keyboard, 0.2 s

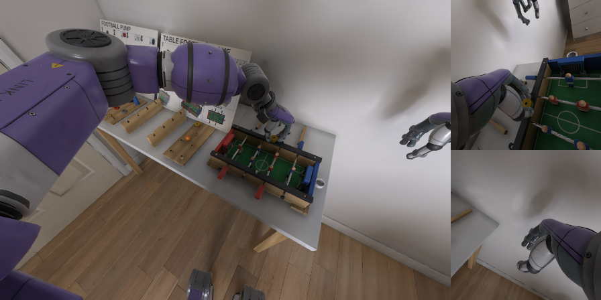R 488 306 250, 0 100 0, 50 0 87, 34, tips 15 22 124, 23 72 126, 6 72 126, -10 40 66. L 166 374 350, 0 100 1, -97 0 -23, 19, tips 16 -29 124, 24 -63 125, 7 -64 125, -10 -41 59. Base. Head 14 52. Camera 1236, 0 78 62, 100 0 0

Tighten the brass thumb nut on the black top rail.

R> x1 L> q6 thumb 0 2 0 index 0 -3 0 middle 0 -2 0
